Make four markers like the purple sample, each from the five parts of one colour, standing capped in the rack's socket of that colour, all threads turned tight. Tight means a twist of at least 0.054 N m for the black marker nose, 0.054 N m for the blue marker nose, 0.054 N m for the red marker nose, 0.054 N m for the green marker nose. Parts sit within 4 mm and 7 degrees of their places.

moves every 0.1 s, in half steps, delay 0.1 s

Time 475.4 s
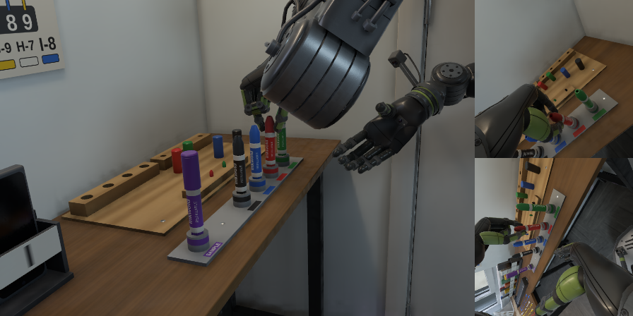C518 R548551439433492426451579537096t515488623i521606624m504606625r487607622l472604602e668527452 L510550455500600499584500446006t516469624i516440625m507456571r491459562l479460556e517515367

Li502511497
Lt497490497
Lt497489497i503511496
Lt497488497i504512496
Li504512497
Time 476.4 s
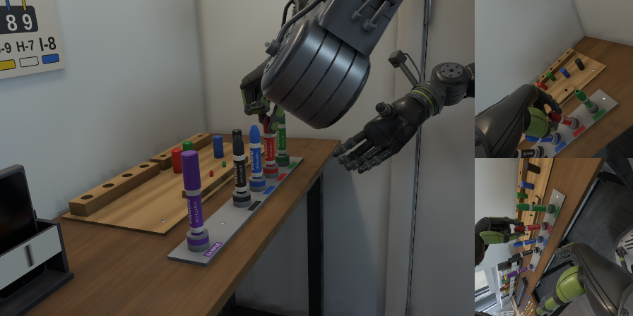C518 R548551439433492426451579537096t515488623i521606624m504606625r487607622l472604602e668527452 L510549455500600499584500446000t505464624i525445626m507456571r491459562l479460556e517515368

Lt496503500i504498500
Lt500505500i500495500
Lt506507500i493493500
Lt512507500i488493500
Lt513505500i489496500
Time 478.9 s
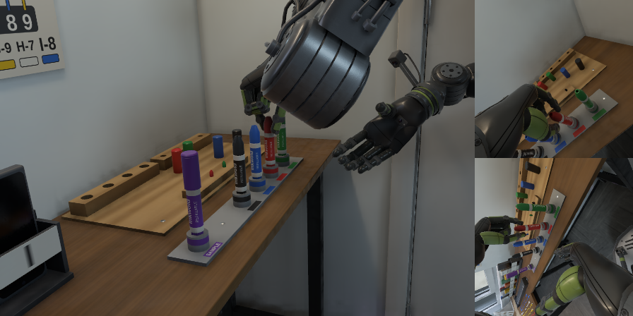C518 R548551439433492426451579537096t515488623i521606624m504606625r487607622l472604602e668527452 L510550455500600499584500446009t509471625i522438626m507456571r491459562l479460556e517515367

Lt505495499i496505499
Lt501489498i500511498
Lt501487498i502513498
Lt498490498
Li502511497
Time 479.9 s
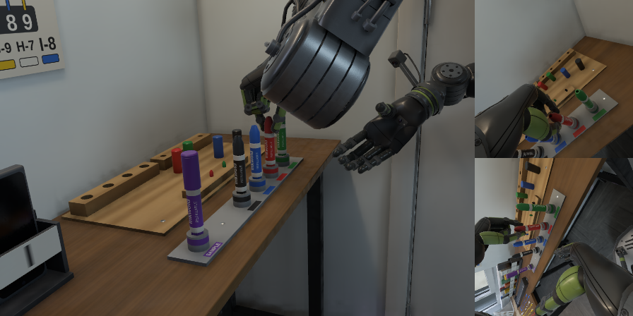C518 R548551439433492426451579537096t515488623i521606624m504606625r487607622l472604602e668527452 L510549455500600499584500446004t510468624i520442626m507456571r491459562l479460556e517515368

Li501512496
Li500512496
Lt496499500i503502500
Lt493501500i504499500
Lt494502500
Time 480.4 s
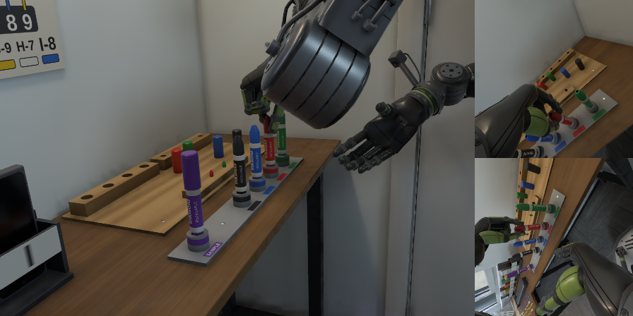C518 R548551439433492426451579537096t515488623i521606624m504606625r487607622l472604602e668527452 L510549455500600499584500446000t504466625i528444626m507456571r491459562l479460556e517516368

Lt500505499i498495499
Lt508507500i492493500
Lt513507500i488494500
Lt512503500i490497500
Lt508498499i495503499
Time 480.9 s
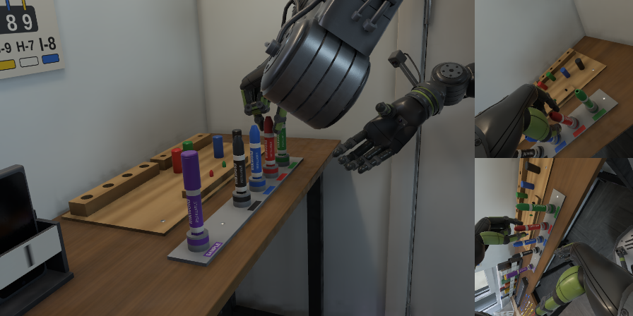C518 R548551439433492426451579537096t515488623i521606624m504606625r487607622l472604602e668527452 L510550455500600499584500446011t512473625i519437626m507456571r491459562l479460556e517515367

Lt503491498i499509498
Lt501488498i501513498
Lt498489498i502511498
Li502511497
Lt497489497
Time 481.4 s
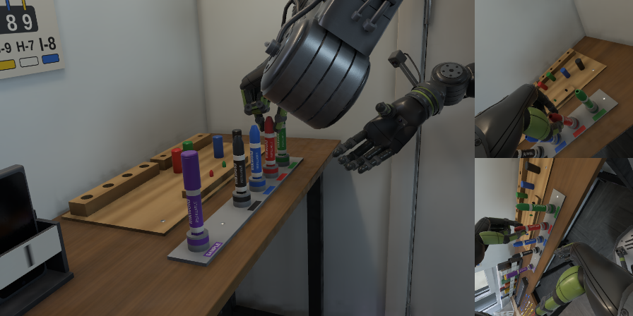C518 R548551439433492426451579537096t515488623i521606624m504606625r487607622l472604602e668527452 L510549455500600499584500446006t515469625i516441626m507456571r491459562l479460556e517515368

Lt497489497i503511496
Lt497488497i504511496
Lt496487497i504512496
L502500499t496487498i503512497
Lt496487498i502513496
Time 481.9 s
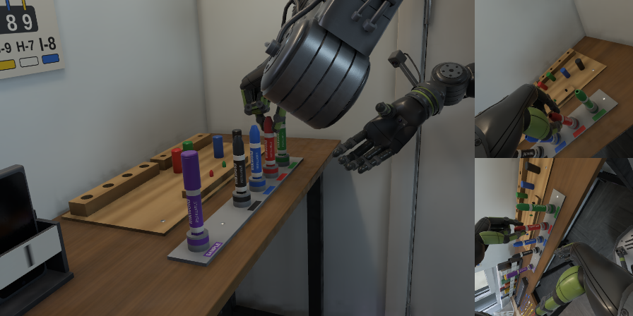C518 R548551439433492426451579537096t515488623i521606624m504606625r487607622l472604602e668527452 L510549455500600499584500447003t512467625i522442626m507456571r491459562l479460556e517516368

Lt497487498
Lt493499500i503501500
Lt492502499i505495501
L496500500t491503499i505494501
Lt498504499i502494500
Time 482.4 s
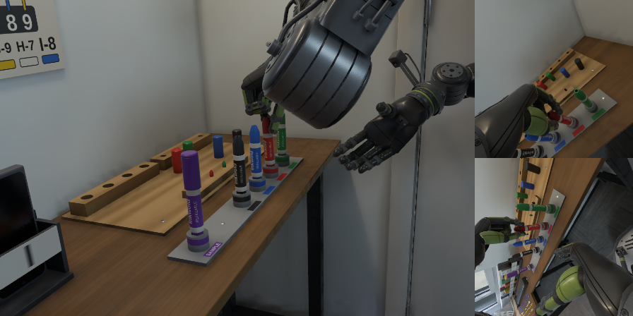C518 R549551439433492426451579537096t515488623i521606624m504606625r487607622l472604602e668527452 L510550455500600499584500446000t504465625i527445625m507456571r491459562l479460556e518516367

Lt505507500i495493500
Lt511507500i489493500
Lt513506500i488495500
Lt509501500i492500500
Lt505494499i498507499
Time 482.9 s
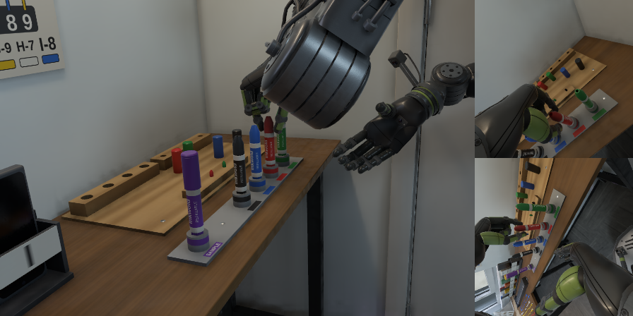C518 R548551439433492426451579537096t515488623i521606624m504606625r487607622l472604602e668527452 L510550455500600499584500446012t514473624i517436625m507456571r491459562l479460556e517516367

Lt502488498i501512498
Lt501488498i502513498
Lt498490498
Lt497490498i502511497
Lt497489497i503511496
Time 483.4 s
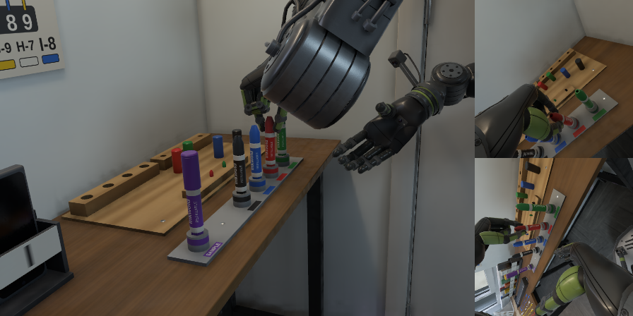C518 R548551439433492426451579537096t515488623i521606624m504606625r487607622l472604602e668527452 L510550455500600499584500446006t515469624i516441626m507456571r491459562l479460556e517515367

Lt497488497
Lt496488497i503512496
Lt496487498i503513496
Lt496487498i503513496
Lt497487498i502513496
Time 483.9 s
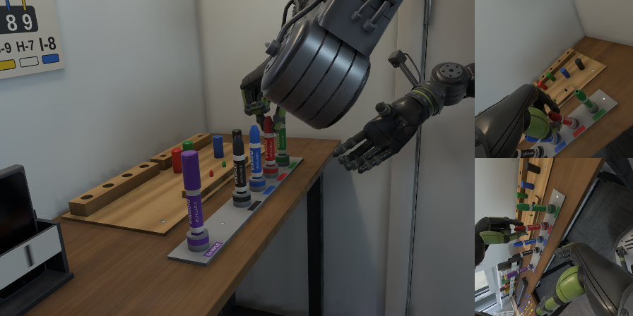C518 R548551439433492426451579537096t515488623i521606624m504606625r487607622l472604602e668527452 L510550455500600499584500446002t512466625i523442626m507456571r491459562l479460556e518516368

L500498500i500513496
Lt493501499i504499500
Lt491503499i506493501
Lt492505500i504491502
Lt500506500i498492501
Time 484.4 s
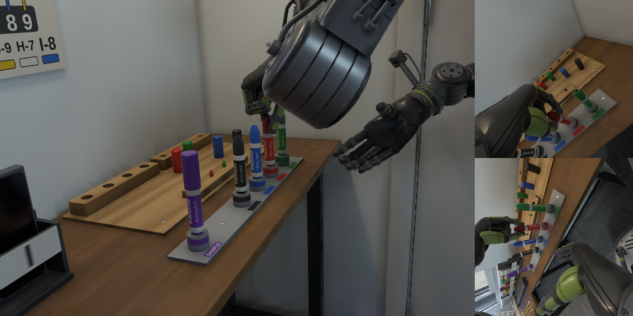C518 R549551439433492426451579537096t515488623i521606624m504606625r487607622l472604602e668527452 L510549455500600499584500446000t503465624i528445625m507456571r491459562l479460556e518516368

Lt509507500i491493500
Lt514506500i488494500
Lt512503500i491498500
Lt507497499i496504499
Lt502490498i499510498
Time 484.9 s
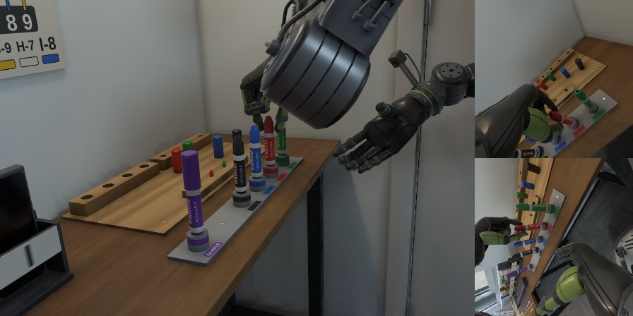C518 R548551439433492426451579537096t515488623i521606624m504606625r487607622l472604602e668527452 L510549455500600499584500446010t516472624i516438625m507456571r491459562l479460556e517516368

Lt500487498i501513498
Lt498489498
Lt498490498i502511497
Lt497490497i503511496
Lt497489497i504511496
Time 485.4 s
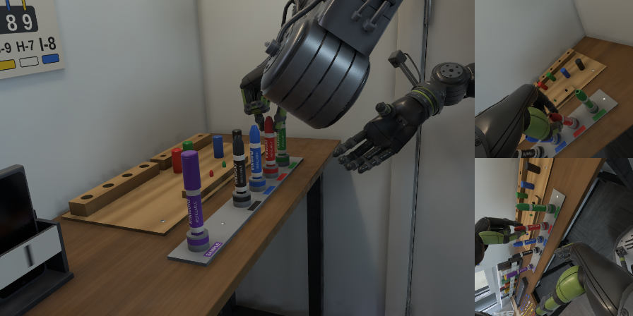C518 R548551439433492426451579537096t515488623i521606624m504606625r487607622l472604602e668527452 L510549455500600499584500446005t515469625i516441626m507456571r491459562l479460556e517515368

Lt497488497i504512496
Lt496487497i503512496
Lt497487498i503512497
Lt497487498i502513496
hold
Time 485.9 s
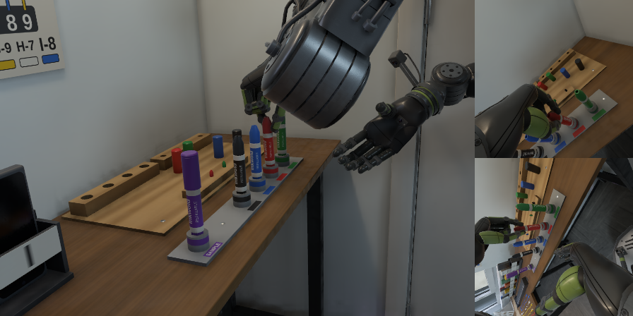C518 R548551439433492426451579537096t515488623i521606624m504606625r487607622l472604602e668527452 L510549455500600499584500446000t511465625i523445625m507456571r491459562l479460556e517516368

L497498499t493500500i503498501
Lt491503500i505493502
Lt491504500i505492502
Lt498505499i501493500
Lt506507500i494493500
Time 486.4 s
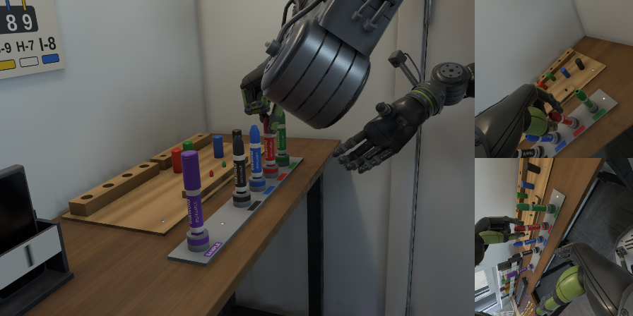C518 R548551439433492426451579537096t515488623i521606624m504606625r487607622l472604602e668527452 L510549455500600499584500446002t501466625i528444626m507456571r491459562l479460556e517516368

Lt512507500i488493500
Lt513505500i489496500
Lt509499499i494502499
Lt504492499i499508499
Lt501488498i501512498
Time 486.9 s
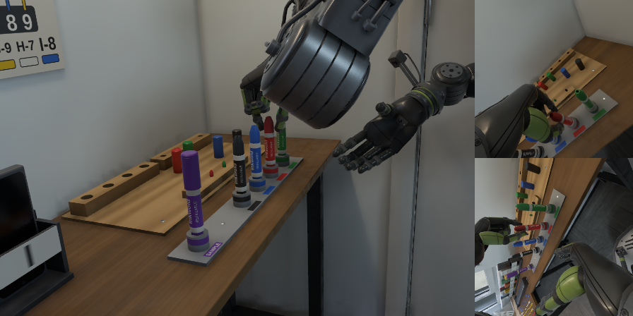C518 R548551439433492426451579537096t515488623i521606624m504606625r487607622l472604602e668527452 L510549455500600499584500446010t516472624i516438625m507456571r491459562l479460556e517515368

Lt498489498i501512498
hold
hold
Lt498490497i502511496
Lt498489497i503511496
hold
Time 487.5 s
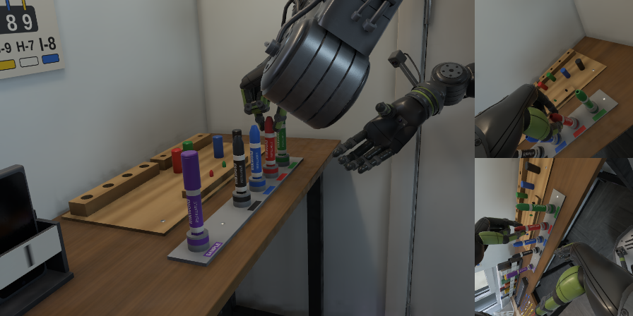C518 R548551439433492426451579537096t515488623i521606624m504606625r487607622l472604602e668527452 L510549455500600499584500446006t514469625i516441626m507456571r491459562l479460556e517515368

Lt498488497i504511496
Lt498488497
Lt498488497
Lt496500500i501501500
Lt495502500i502498500
